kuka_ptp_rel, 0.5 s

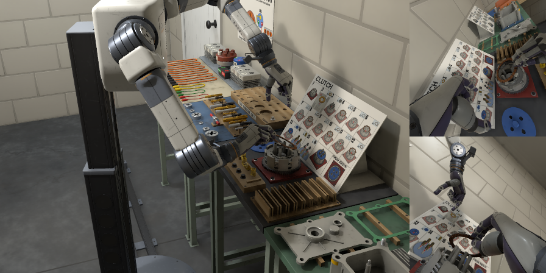R joints 33 27 -100 88 -87 -75 126, 484 2 997, 88 33 -34, 31 14 94, 0, tips 16 41 124, 24 55 126, 7 54 125, -10 42 56, -22 42 51. L joints 97 51 -125 109 59 -27 38, 531 172 1062, 0 0 -100, -76 64 0, 50, tips 15 -2 125, 15 -92 126, 7 -43 74, -10 -41 66, -22 -39 59. Torso joints 899. Base. Camera 291 -1412 1746, -2 89 -46, 100 1 -2

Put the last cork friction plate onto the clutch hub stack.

R: PTP_REL {A1 -1.75, A2 0.77, A3 -0.01, A4 -0.12, A5 5.02, A6 5.07, A7 -1.54}
R: SET_index({index_x -1.0, index_y -1.7, index_z -1.1})
L: PTP_REL {A1 0.00, A2 -0.02, A3 -0.02, A4 -0.06, A5 0.07, A6 0.05, A7 -0.06}
L: GRIP(50.6)
